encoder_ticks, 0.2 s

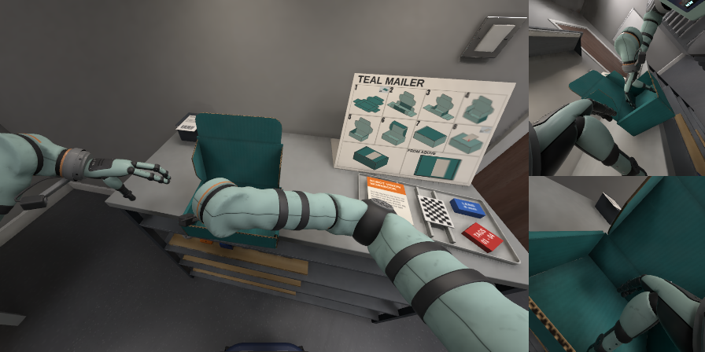R joints 81 15 -59 106 92 -149 151, 467 70 863, 0 0 -100, 100 -8 0, 81, tips 13 -11 103, 17 89 104, 4 90 105. L joints 32 69 2 104 144 -87 -23, 486 280 944, 10 -37 -93, -25 89 -38, 81, tips 13 10 103, 18 -90 104, 3 -90 105. Torso joints 156. Base. Head 0 31. Camera 210 2 1269, 70 0 -71, 0 -100 0
2970,2221,1375,3259,3092,354,3761,81,13,-11,103,17,89,104,4,90,105,2413,2832,2076,3229,3688,1055,1781,81,13,10,103,18,-90,104,3,-90,105,156,0,0,2048,2047,2406

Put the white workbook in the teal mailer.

2972,2224,1373,3265,3099,351,3768,80,13,-11,103,17,89,104,4,90,105,2412,2831,2076,3229,3687,1055,1781,81,13,10,103,18,-90,104,3,-89,105,156,0,0,2048,2046,2406
